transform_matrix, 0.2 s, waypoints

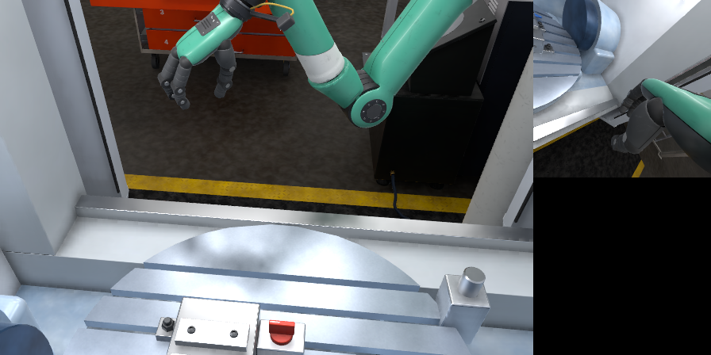R 605 205 1132, 13 -15 -98, 84 54 2, 55, tips 22 21 153, 30 96 155, 6 97 154. Camera 402 983 1609, 7 -75 -66, -99 -10 0
matrix: -0.530 0.838 0.127 0.605 0.825 0.544 -0.153 0.205 -0.198 0.023 -0.980 1.132; gripper: 0.055; thumb: 0.022 0.021 0.153; index: 0.030 0.096 0.155; middle: 0.006 0.097 0.154

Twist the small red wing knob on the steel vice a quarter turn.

matrix: -0.676 0.715 0.179 0.558 0.691 0.700 -0.184 0.291 -0.257 0.000 -0.966 1.126; gripper: 0.056; thumb: 0.021 0.020 0.153; middle: 0.006 0.096 0.154
